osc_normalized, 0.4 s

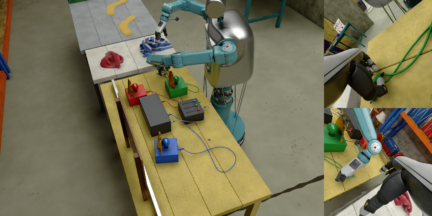R 452 -203 1033, 0 0 -100, 71 71 0, 71, tips 15 -12 123, 16 105 124, 6 44 74. L 446 -92 802, 3 -7 -100, 76 65 -2, 9, tips 17 -30 107, 18 -65 108, 7 -43 74. Base. Camera 482 1611 2159, 0 -70 -71, -100 5 -6

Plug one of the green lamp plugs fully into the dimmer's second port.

[0.000, 0.000, 0.000, 0.000, 0.000, 0.000, -0.48, 0.000, 0.000, 0.000, 0.000, 0.000, 0.000, 0.000, 0.000, 0.000, -0.057, -0.046, -0.001, 0.013, -0.023, -0.008, 0.80, 0.000, 0.000, 0.000, 0.000, 0.000, 0.000, 0.000, 0.000, 0.000, 0.000, 0.000, 0.000]
